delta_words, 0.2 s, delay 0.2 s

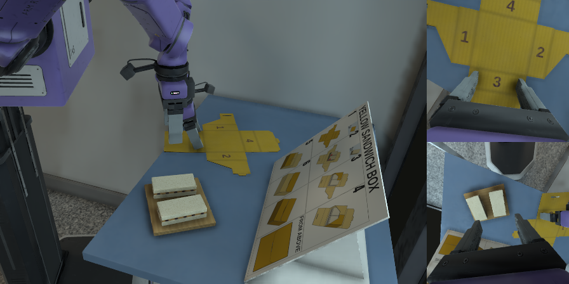R -69 403 694, 1 100 0, -23 0 97, 72. L -21 574 947, 35 94 4, 10 0 -100, 82. Base. Camera 592, 3 53 85, 100 -5 0

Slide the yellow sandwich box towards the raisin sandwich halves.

R right 1 near 1 tipaway 0 L left 9 down 6 near 50 ccw 7 open 1 B500500500
